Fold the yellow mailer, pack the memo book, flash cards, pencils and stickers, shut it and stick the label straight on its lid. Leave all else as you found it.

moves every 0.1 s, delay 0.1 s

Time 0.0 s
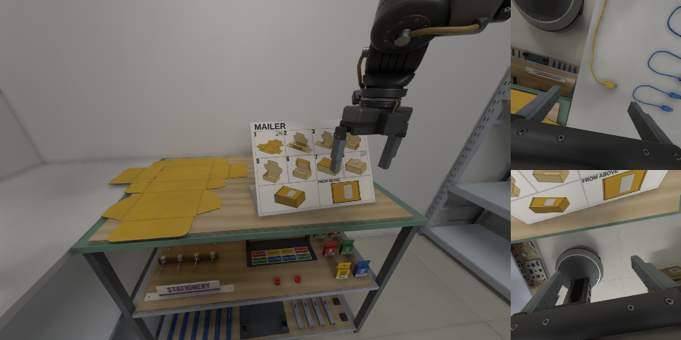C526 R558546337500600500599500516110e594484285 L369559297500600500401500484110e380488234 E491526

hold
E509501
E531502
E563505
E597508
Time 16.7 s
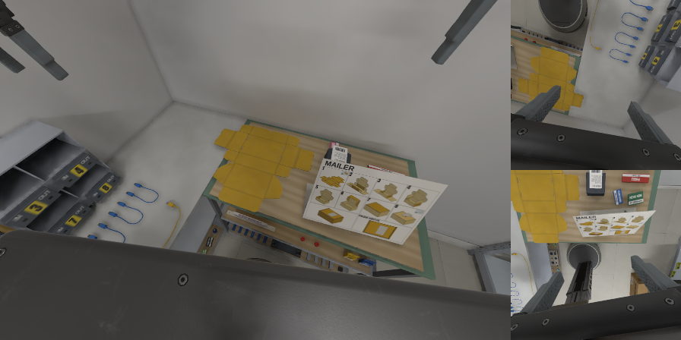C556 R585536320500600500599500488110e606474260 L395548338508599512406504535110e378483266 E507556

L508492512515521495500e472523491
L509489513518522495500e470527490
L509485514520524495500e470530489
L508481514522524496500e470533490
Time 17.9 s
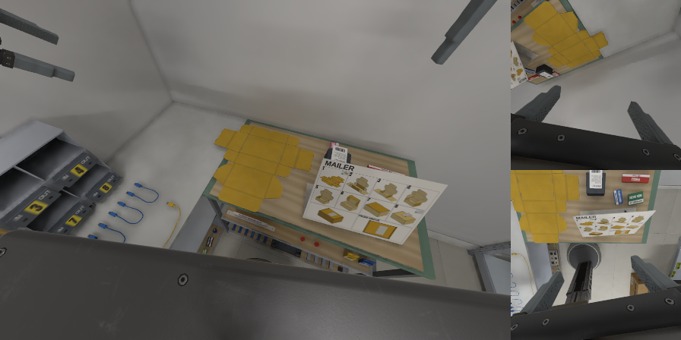C556 R585536320500600500599500488110e606474260 L397554353548569554445475580110e346533262 E507556

L505580506498501490500
L511579503499500490500
L515579502499498489500
L516576503498496489500
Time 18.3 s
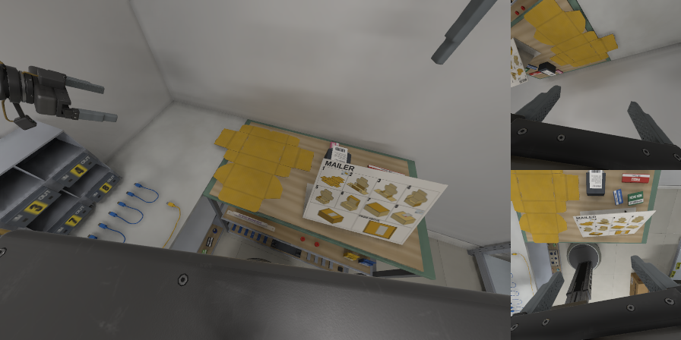C556 R585536320500600500599500488110e606474260 L401585355557563553443484580110e344563263 E507556

L517575505497494489500e515576495
L519572507497492489500e521575496
L525572507496491489500e529577496
L532572505495490489500e534573495
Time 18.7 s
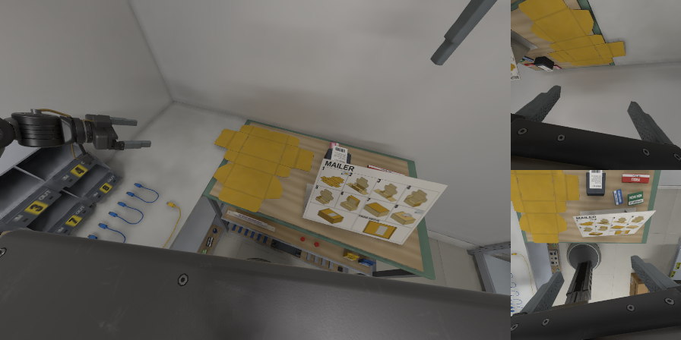C556 R585536320500600500599500488110e606474260 L408614358561556556434497575110e352593262 E507556

L541571503494491489500e541570495
L548568499493492490500e546566495
L554563498493494491500e551560497
L557559500492493493500e555556500
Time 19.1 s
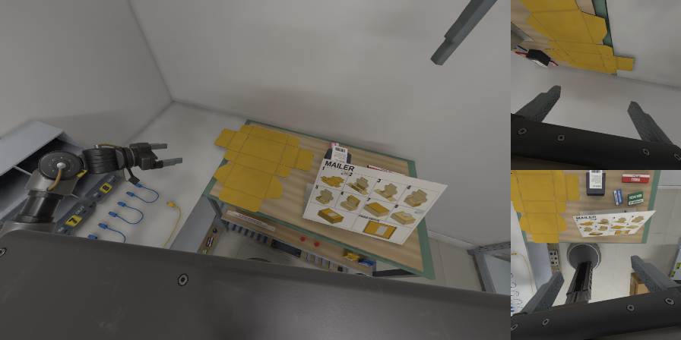C556 R585537320500600500599500488110e606474260 L426641358563552558427513567110e369619260 E507556

L553558510489490494500e560549509
L541559526484485498500e563540523
L531560539479482501500e564529539
L527555542477482505500e562517548
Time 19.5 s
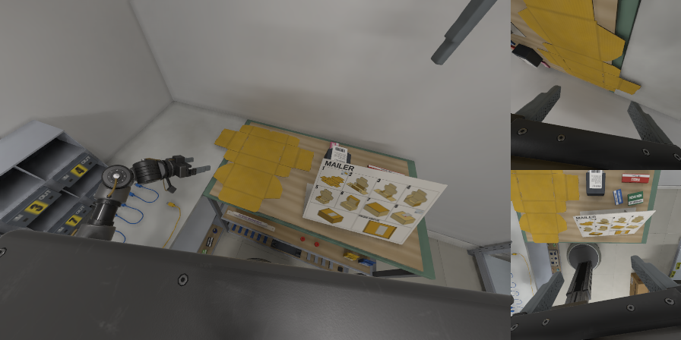C556 R585536320500600500599500488110e606474261 L443664367555560557418528549110e393636268 E507556

L530547536477485506500e559508551
L537540527477489508500e557500551
L542531518478493509500e555494549
L546521511479497510500e554488546
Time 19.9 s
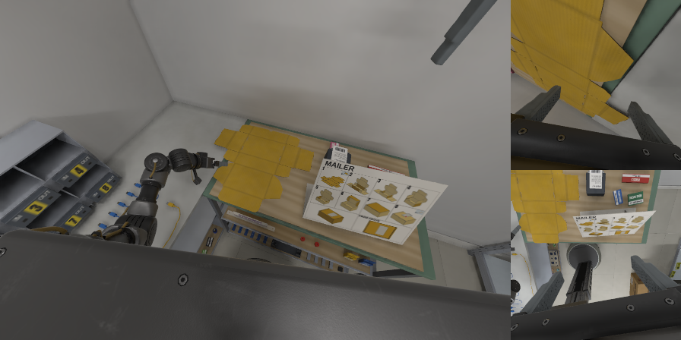C556 R585536320500600500599500488110e606474260 L457681378541580543409532527110e415637287 E507556

L548514505481499511500
L547507501483502511500e549481538
L544501498485503512500
L541495495487505512500
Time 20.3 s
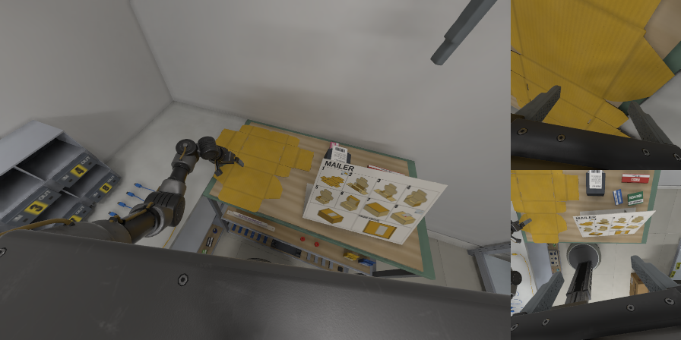C556 R585537320500600500599500488110e606474260 L475685379529593522405525521110e435630302 E507556

L536491494489506512500
L532489493490506512500
L528487493492506512500
L523487492494506511500
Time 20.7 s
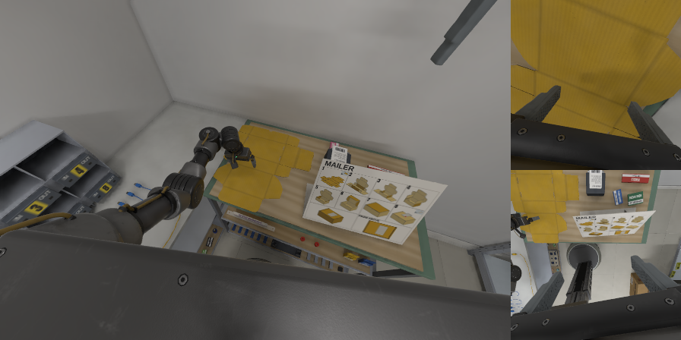C556 R585537320500600500599500488110e606474260 L488681377515599507404512526110e449620312 E507556

L519487493495505509500
L515488494496504508500
L511489496497504507500
L509491497498503505500
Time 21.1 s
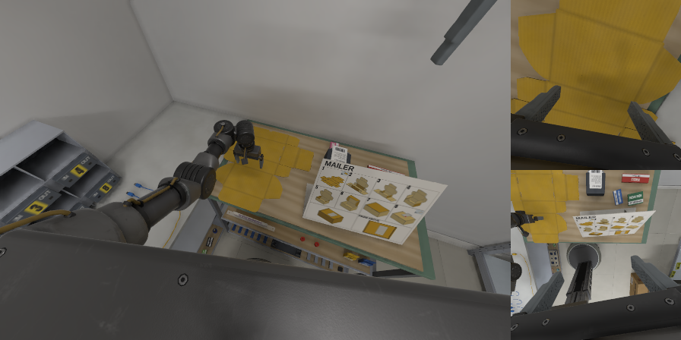C556 R585537320500600500599500488110e606474260 L495676375503600502405503532110e457614316 E507556

L505494498498502504500
L503497499
hold
L500500499
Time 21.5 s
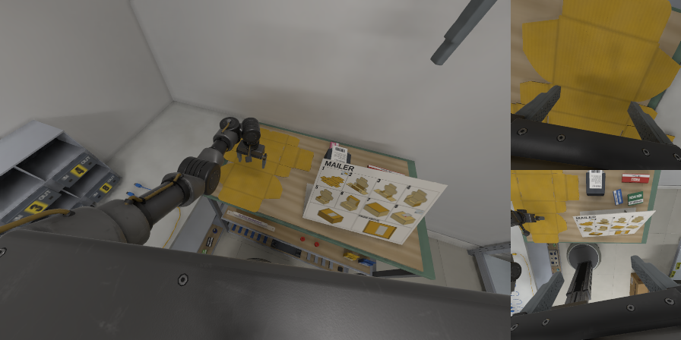C556 R585537320500600500599500488110e606474260 L496675374500600500406500534110e459612317 E507556

hold
hold
L500513500
L500526500
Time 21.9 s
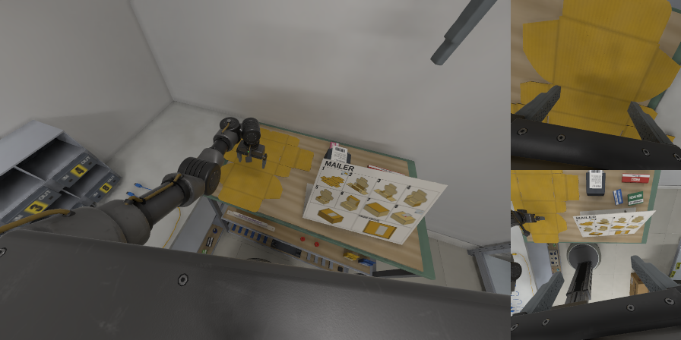C556 R585537320500600500599500488110e606474260 L497676374500600500406500534110e459612317 E507556

L499535499500501500500
L500535499
L499536500
L499534501
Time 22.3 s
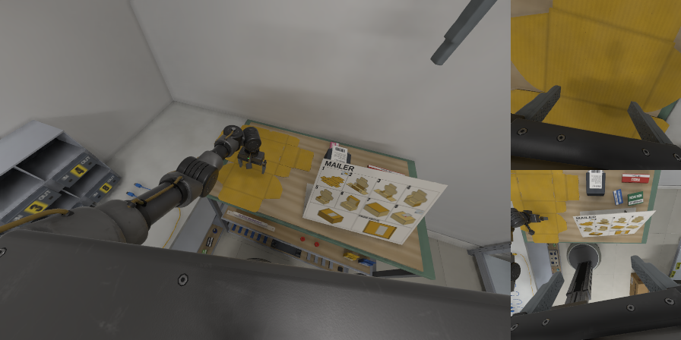C556 R585537320500600500599500488110e606474260 L496690373500600499406500534110e458613317 E507556

L499522501
L500509500
hold
hold
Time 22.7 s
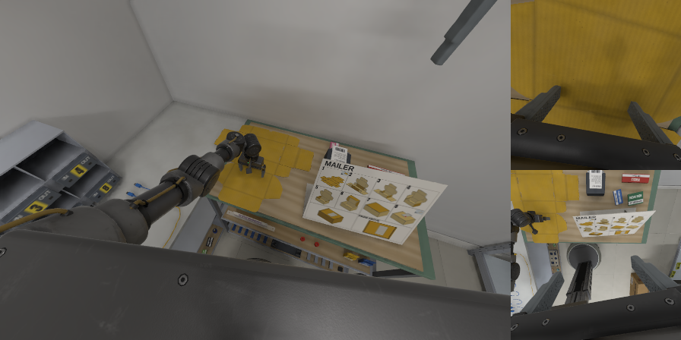C556 R585537320500600500599500488110e606474260 L496695374500600500406500534110e458612317 E507556

hold
L500501500
L500503500
L500504500
L500504500
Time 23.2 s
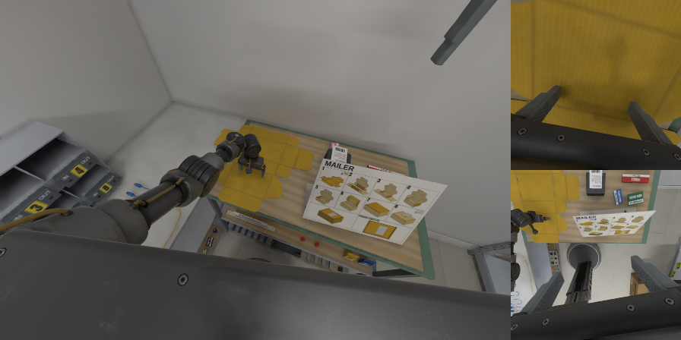C556 R585537320500600500599500488110e606474260 L496696374500600500406500534110e458612317 E507556

L500504500
L500504501
L500504501
L501505500
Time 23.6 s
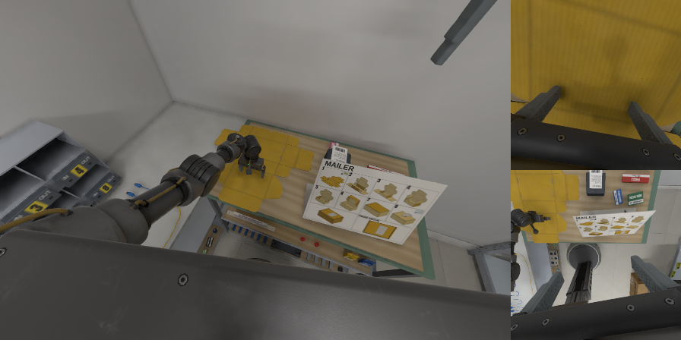C556 R585537320500600500599500488110e606474260 L496698374500600500406500534110e459611318 E507556

L501505500
L501505500501500500500
L500504500
L500505499
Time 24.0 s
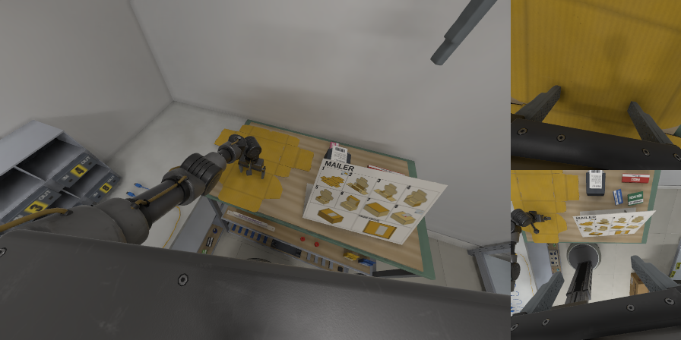C556 R585537320500600500599500488110e606474260 L496699374500600500406500534110e460611318 E507556

L500500500
hold
L500500500
hold
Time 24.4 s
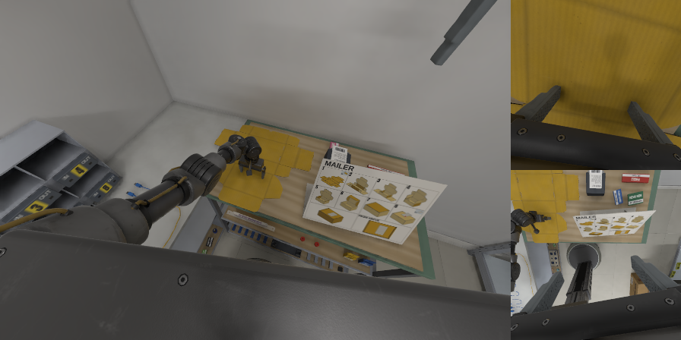C556 R585537320500600500599500488110e606474260 L496699374500600501406500534110e460611317 E507556

hold
hold
L496501500
L489503502
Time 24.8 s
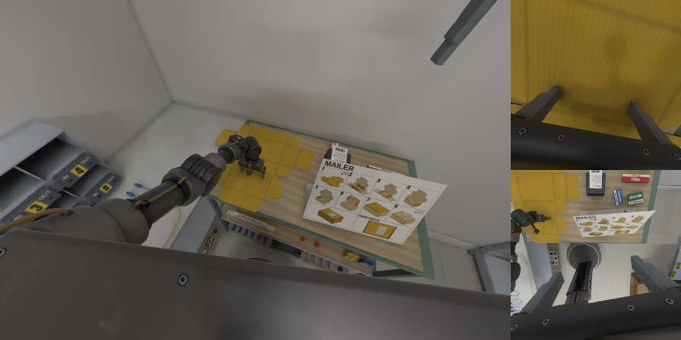C556 R585537320500600500599500488110e606474261 L496699374500600500406500534110e460612317 E507556

L483506503500501500500
L480506503
L478506503499502500500
L477506503499503500500
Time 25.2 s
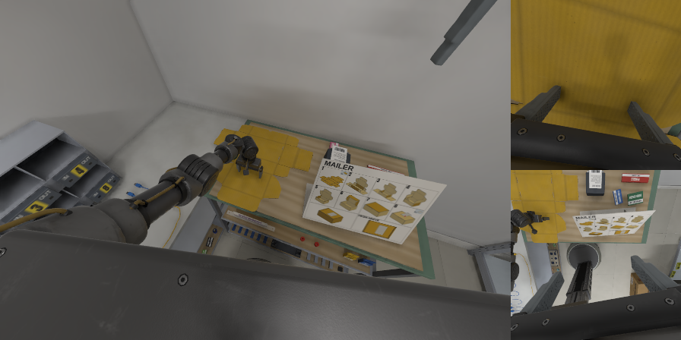C556 R585537320500600500599500488110e605474261 L491699376500600501406500535110e455612319 E507556

L477506503499503500500
L478506503500503500500
L479506503500504500500
L479505502500505500500
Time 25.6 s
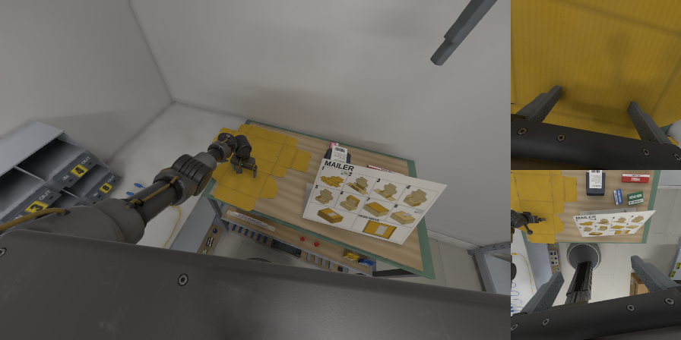C556 R585537320500600500599500488110e606474261 L484699377500600501408500539110e451613319 E507556

L478505502499506500500
L478506502499507500500
L480506502500507500500
L481505501500507500500
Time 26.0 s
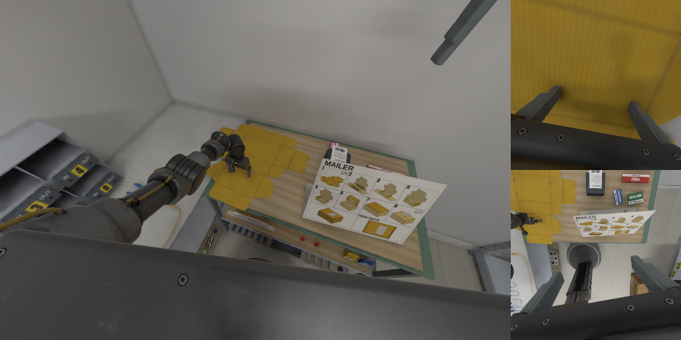C556 R585537320500600500599500488110e606474261 L477699378500600500411500546109e446613320 E507556

L481506501500508500500
L482506500499509500500
L484506500499509500500
L484506500499508500500
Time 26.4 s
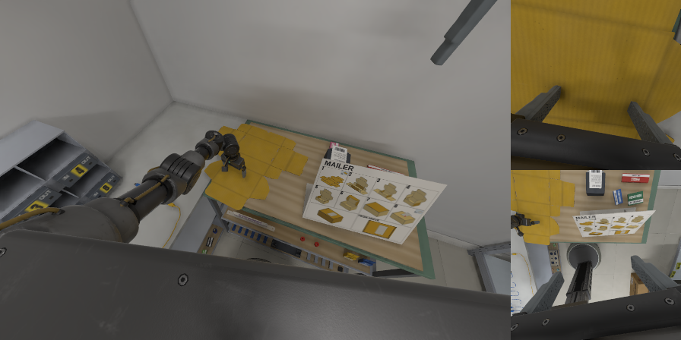C556 R585537320500600500599500488110e606474261 L471699379500600500416500555110e442613320 E507556

L488506500500507500500
hold
hold
hold
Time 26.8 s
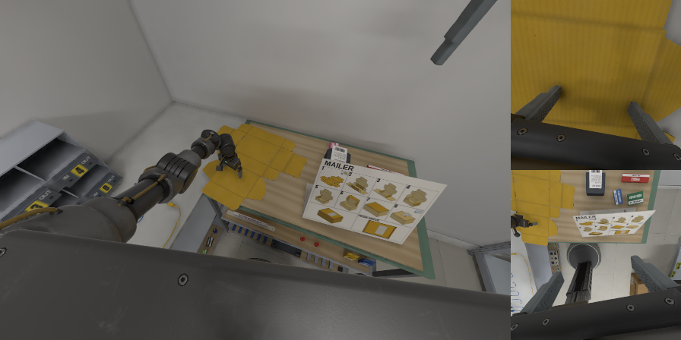C556 R585537320500600500599500488110e606474261 L468699379501600501421500561110e441613320 E507556

L501499500
L504498499
L517498501500497500500
L530499502500492500500
L539498503500490501500
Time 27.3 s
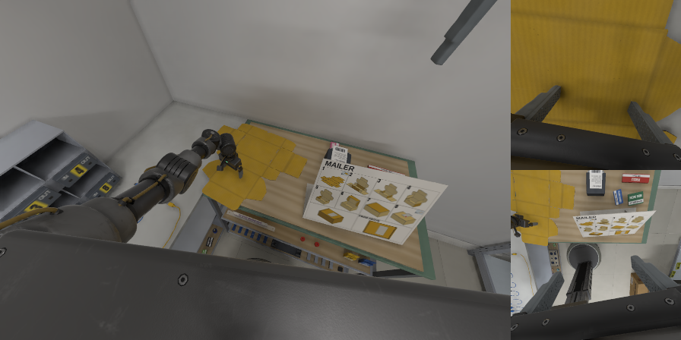C556 R585536320500600500599500488110e606474260 L473699378500600500419500559110e446612320 E507556

L537499503500490501500
L524502502500494501500
L510505502500497500500
L500507501
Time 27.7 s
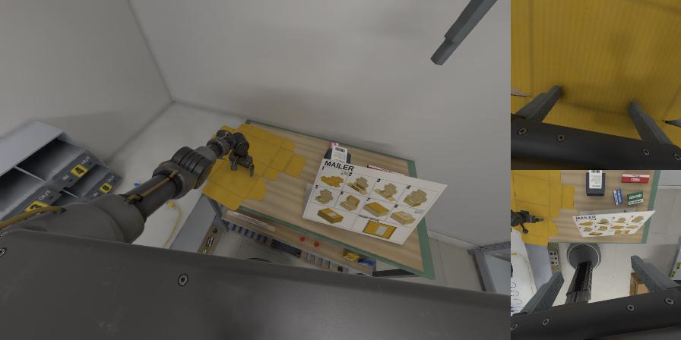C556 R585537320500600500599500488110e605474260 L483699380499600499413500550110e454607322 E507556

L499508500
hold
L498508499
hold
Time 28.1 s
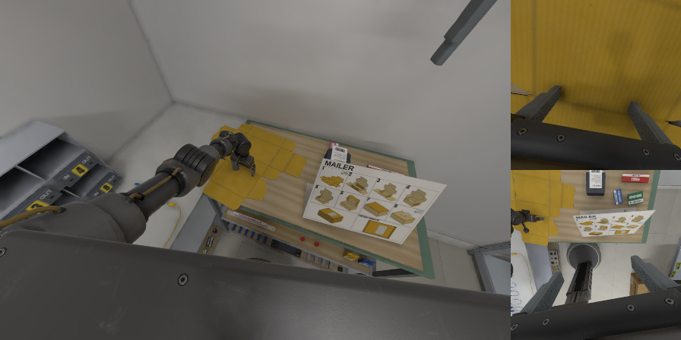C556 R585536320500600501599500488110e606474261 L484700381500600500413500549110e457606323 E507556

hold
hold
L498509499
L498511499
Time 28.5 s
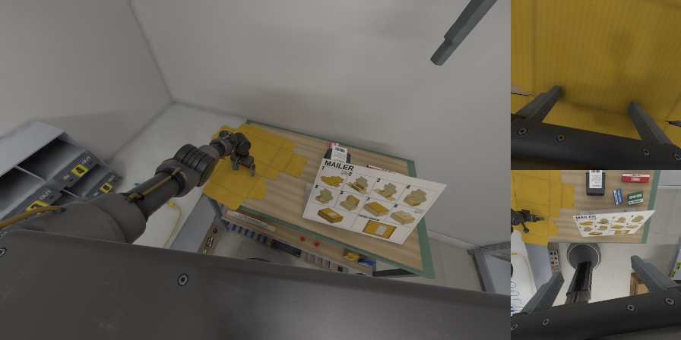C556 R585537320500600500599500488110e606474261 L484699381500600500413500549110e456606323 E507556

L498512499
hold
hold
L498513499
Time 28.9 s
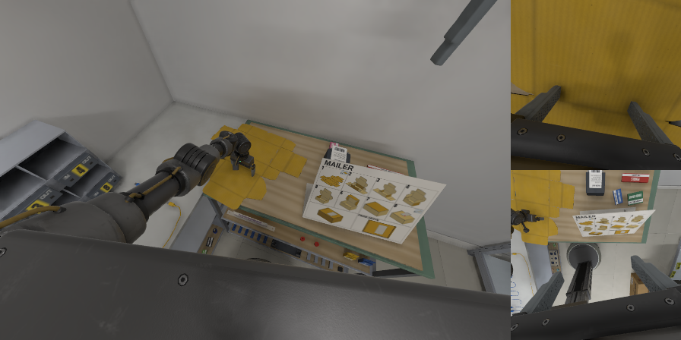C556 R585536320500600501599500488110e606474262 L484700381500600500413500549110e457605324 E507556

L494513500500501500500
L486513502500504500500
L478512503500507500500
L472513502499508501500
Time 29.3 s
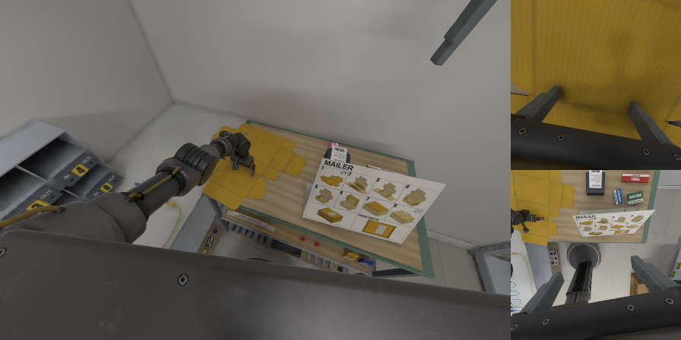C556 R585537320500600501599501488110e605474262 L483700382500600500414500552110e455605325 E507556

L471513500499508501500
L472514498499508501500
L474513497499508501500
R497500504 L477513496499508501500
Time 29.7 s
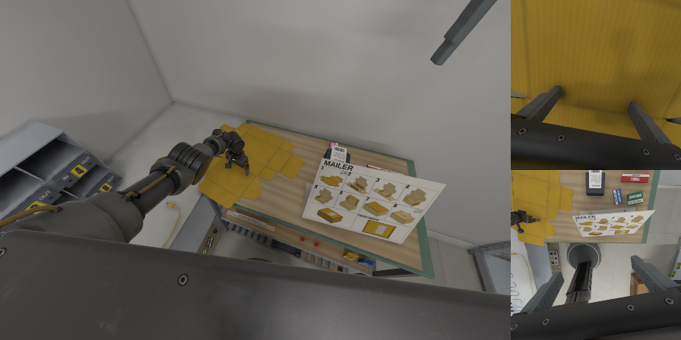C556 R585537320500600500599501488110e605474261 L475699383500600500420500560110e450606325 E507556

L479513495499509501500
L481514495499509501500
R498500503 L482515495499509501500
L482515495499509501500
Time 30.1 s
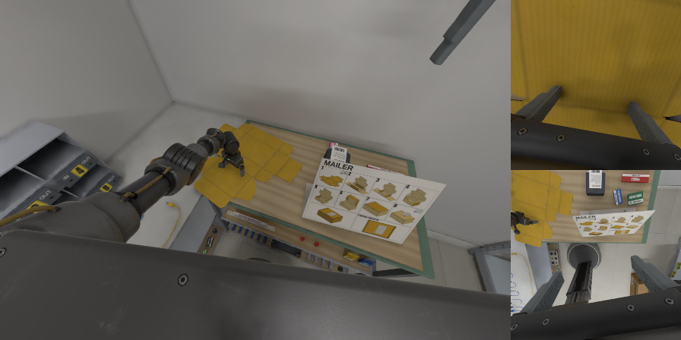C556 R585537320499600500599501488110e605474261 L471699383500600500426500568110e446607325 E507556

L482515495499509501500
L483514494499509501500
R497501505 L484514494499509501500
L484514494499509501500
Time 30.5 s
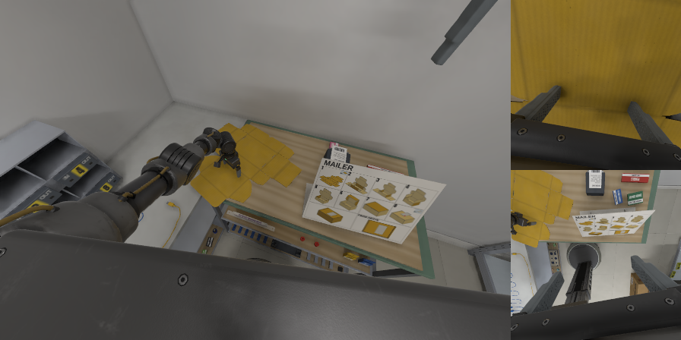C556 R585536320499600501599501488110e605474261 L467699382501600500434500575110e443608325 E507556

L486514493499508502500
L486514493499508502500
L487514492499508501500
L488514492499508501500
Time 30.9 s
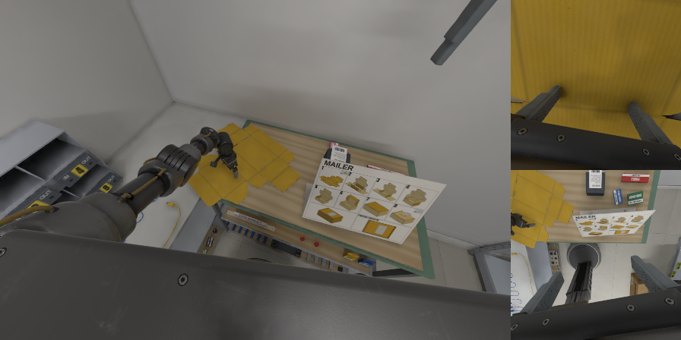C556 R585537320500600500599501488110e605474261 L465699382501600500442500581110e440608324 E507556

L489514491499508502500
L491514491499508502500
L492514490499508502500
L493514489499508501500
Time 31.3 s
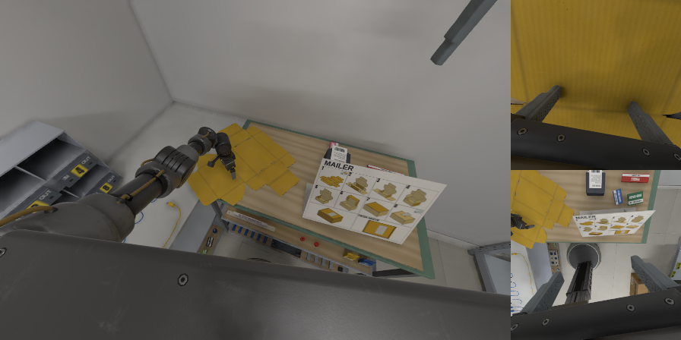C556 R585537320500600500599500488110e605474261 L464699380501600500448500586110e439609323 E507556

L494515488499508501500
L495515488499509501500
L495515488499509501500
L496516488499509501500
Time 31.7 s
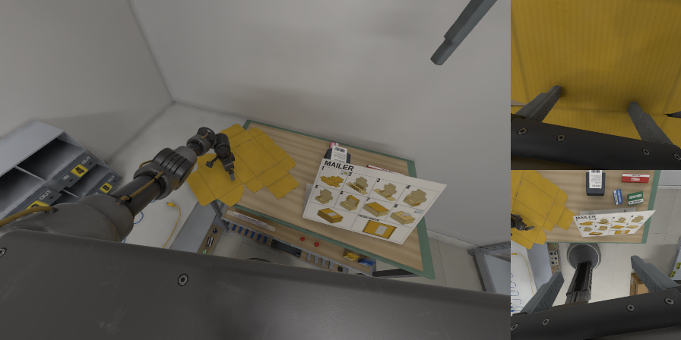C556 R585537320500600500599500488110e605474261 L463699379501600500455500589110e437611322 E507556

L496515489499508501500
hold
hold
hold
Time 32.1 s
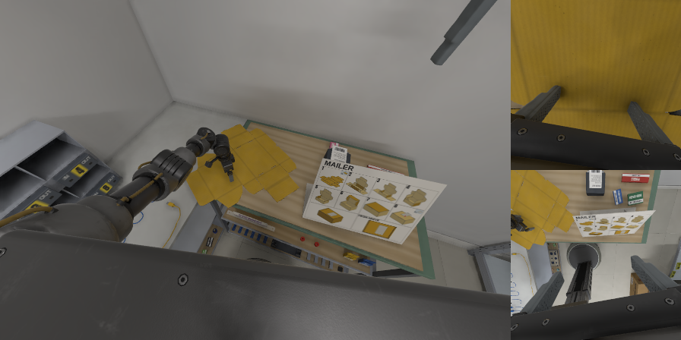C556 R585537320500600500599500488110e606474261 L463699378501600500460500592110e437611322 E507556

L496515492500505501500
L495515492500508501500
L494515492499511501500
L492515492499511502500
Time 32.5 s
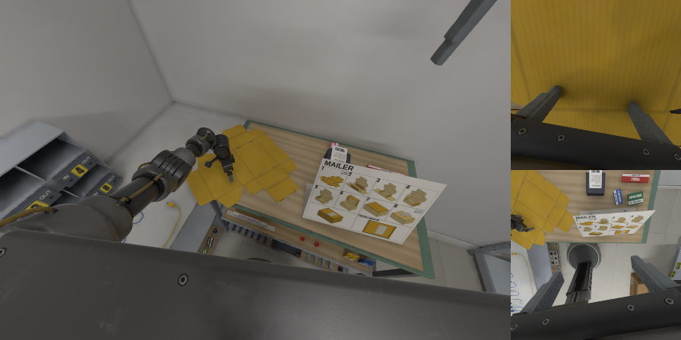C556 R585537320500600500599500488110e605474261 L463699377501600500465500594110e436611322 E507556

L492515493500511502500
L491515493500511501500
L491515494500511501500
L491514494500511501500
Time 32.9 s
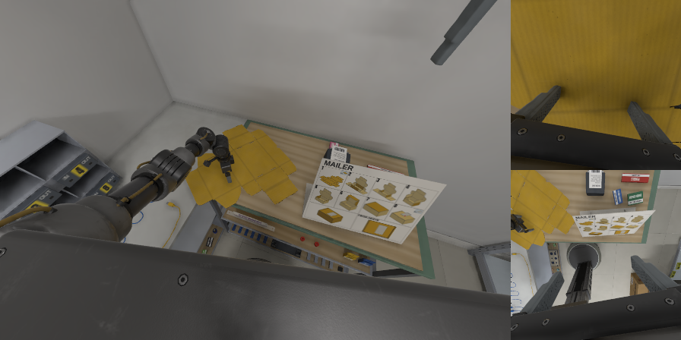C556 R585537320499600500599501488110e605474261 L462699377501600500475500597110e435611322 E507556

L491514494500511502500
L492514494500511501500
L493514495500511501500
L492515495500511501500
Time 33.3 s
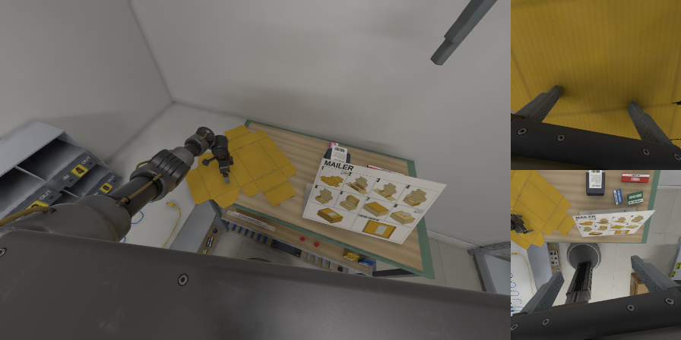C556 R585537320500600500599501488110e605474261 L462699376501600500485500599110e435611322 E507556

L493515494500510501500
L493515494500510501500
L493514494500510501500
L494514493500511501500
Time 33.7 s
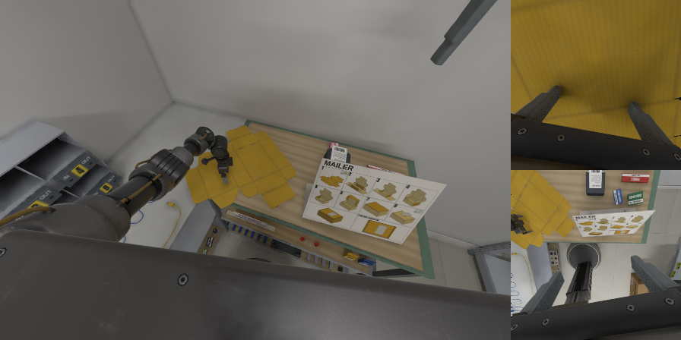C556 R585537320500600500599500488110e605474261 L461699376500600500496500600109e434611322 E507556

L494514493500511501500
L494514493500511501500
L494514493500510501500
L494514493500510501500
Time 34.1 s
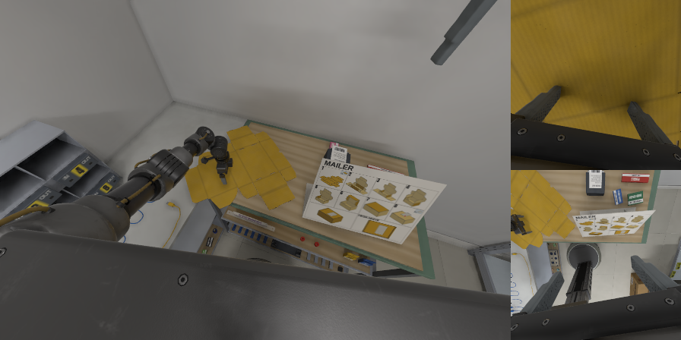C556 R585537320500600500599501488110e605474261 L461699375500600500506500600110e433611322 E507556

L495514492500509501500
L495514492500509501500
L495514492500509500500
L495514492500510500500
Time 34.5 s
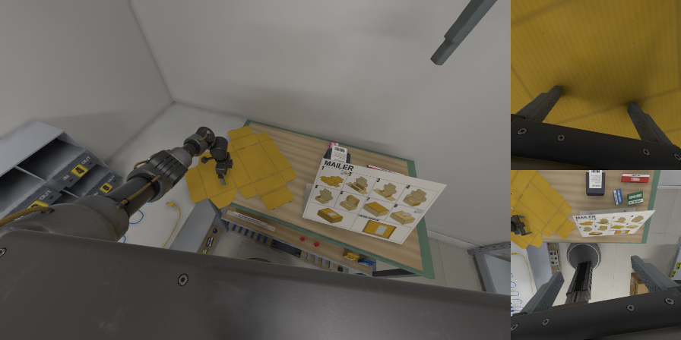C556 R585537320500600500599500488110e605474261 L461699374500600500515500599110e432612321 E507556

L496514492500509501500
L496514491500509501500
L496514491500510501500
L496514490500510500500
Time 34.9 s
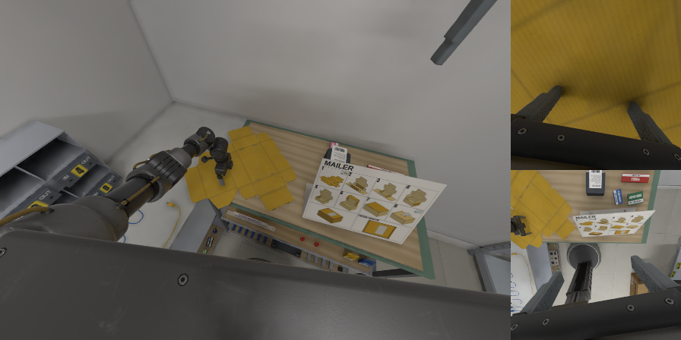C556 R585537320500600500599500488110e605474261 L461699372500600500524500597109e431612321 E507556

L497515490500509500500
L496515490500509500500
L497514490500509501500
L497514489500509501500
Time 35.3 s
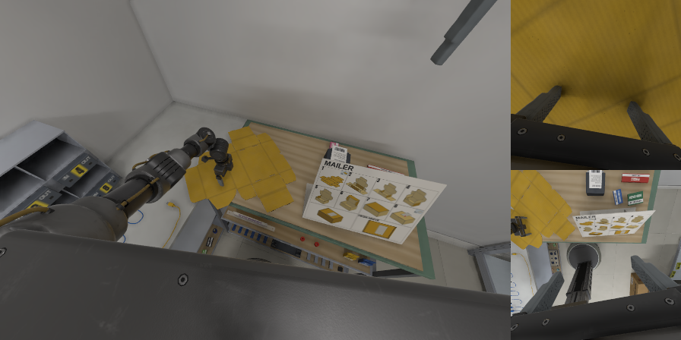C556 R585537320500600500599500488110e605474261 L462699371500600500532500595109e430613320 E507556

L498514489500509500500
L498514489500509500500
L498514489500509500500
L498514488500509500500
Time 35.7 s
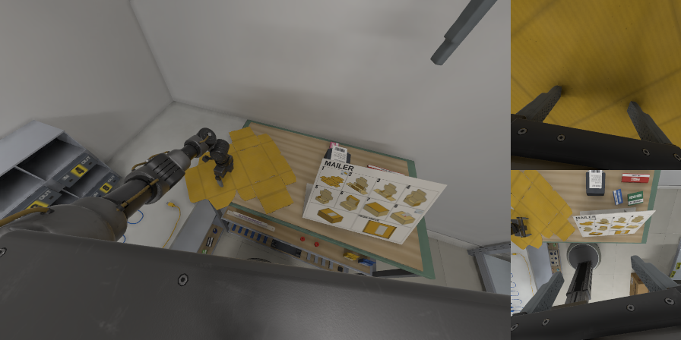C556 R585537320500600500599500488110e605474261 L462699370500600500540500592109e430613320 E507556

L499514488500509500500
L500514489500509500500
L500514489500508500500
L501514489500508500500
